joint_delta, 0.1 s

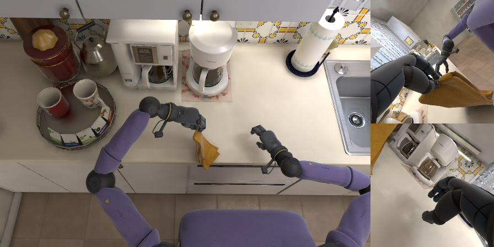R joints 94 48 -86 129 23 -63 75, 554 -108 53, 46 18 -87, 80 33 50, 36, tips 16 14 105, 26 66 106, 7 66 106. L joints 108 47 -75 87 140 -67 -49, 533 142 199, 0 -43 -90, 0 90 -43, 0, tips 16 -30 106, 26 -44 107, 7 -44 107. Torso joints 237. Camera 122 198 1114, 42 -1 -91, 1 -100 1

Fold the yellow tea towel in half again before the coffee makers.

Rt500500500i500500500m500500500 L493481507442499469472500t505466482i500521486m500513493
